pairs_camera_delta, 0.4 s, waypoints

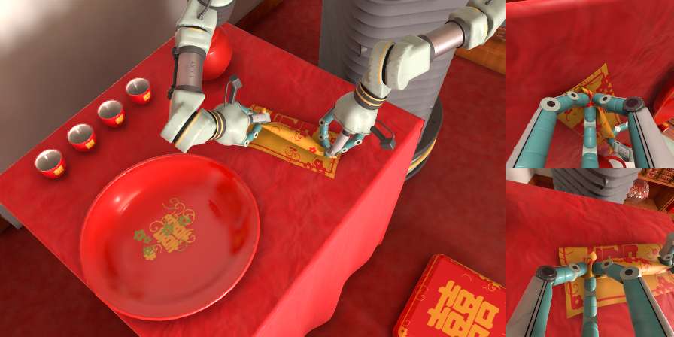R 13 -107 1027, 59 -13 80, 56 77 -29, 7, tips 0 -12 143, 10 5 143, -9 6 143. L 167 -43 982, -35 60 72, -33 64 -70, 7, tips 0 13 144, 10 -4 143, -9 -5 143. Camera 831, -7 -55 -83

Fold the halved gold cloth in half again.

R: position x=-1 y=+0 z=-3 rotation rx=-0.8 ry=-0.3 rz=+0.3 grip=+24 thumb thumb_x=+0 thumb_y=-11 thumb_z=+3 index index_x=+11 index_y=+7 index_z=+4 middle middle_x=-11 middle_y=+6 middle_z=+4 | L: position x=-1 y=-2 z=-2 grip=+24 thumb thumb_x=+0 thumb_y=+11 thumb_z=+3 index index_x=+10 index_y=-7 index_z=+3 middle middle_x=-11 middle_y=-7 middle_z=+4
